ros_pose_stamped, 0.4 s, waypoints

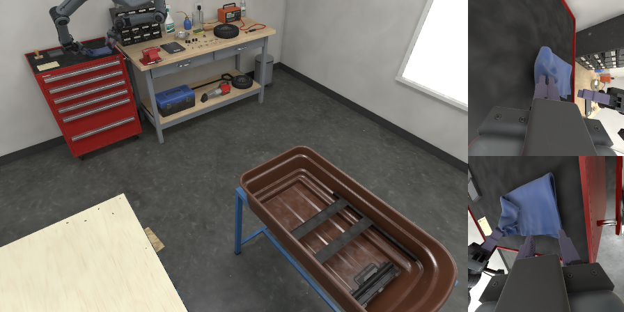R 466 -20 1026, 39 42 -82, -36 -75 -56, 46. L 555 157 1020, 34 -77 -54, -36 -64 68, 4. Base. Camera -1779 1496 2049, 40 -62 -68, -84 -55 0
right_pose: {position: {x: 0.4658, y: -0.0201, z: 1.0262}, orientation: {x: -0.924, y: 0.236, z: -0.143, w: 0.265}}
right_gripper: {position: 0.0465}
left_pose: {position: {x: 0.5549, y: 0.1566, z: 1.0195}, orientation: {x: 0.873, y: -0.091, z: 0.238, w: 0.415}}
left_gripper: {position: 0.0043}
base: {forward: 0.0000, left: 0.0000, turn_left: 0.000}

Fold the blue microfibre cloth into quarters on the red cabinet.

right_pose: {position: {x: 0.4727, y: -0.0064, z: 1.0336}, orientation: {x: -0.936, y: 0.274, z: -0.181, w: 0.128}}
right_gripper: {position: 0.0634}
left_pose: {position: {x: 0.5547, y: 0.1567, z: 1.0195}, orientation: {x: 0.873, y: -0.090, z: 0.238, w: 0.416}}
left_gripper: {position: 0.0000}
